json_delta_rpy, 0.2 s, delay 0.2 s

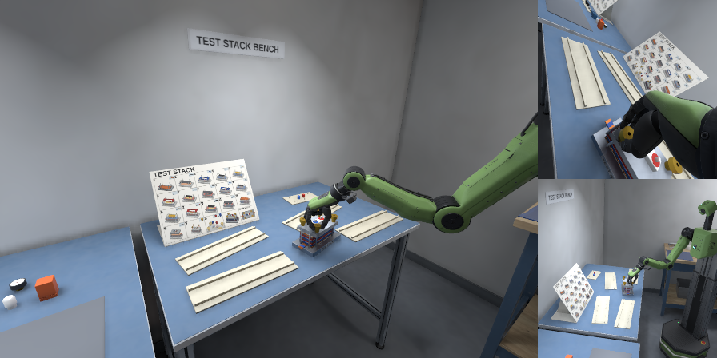R 633 -183 111, 0 -7 -100, 100 1 0, 16, tips 9 30 124, 24 59 124, 5 64 125, -10 41 58. Base. Camera 539 613 559, 31 -89 -32, -94 -33 1

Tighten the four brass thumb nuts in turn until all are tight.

{"arm": {"position": {"x": -0.5, "y": -0.7, "z": -0.4}, "rotation": {"roll": 6.0, "pitch": -1.1, "yaw": -8.3}, "grip": 0.02, "index": {"index_x": -0.4, "index_y": -1.3, "index_z": -0.8}, "middle": {"middle_x": 0.7, "middle_y": 1.0, "middle_z": 0.6}}}
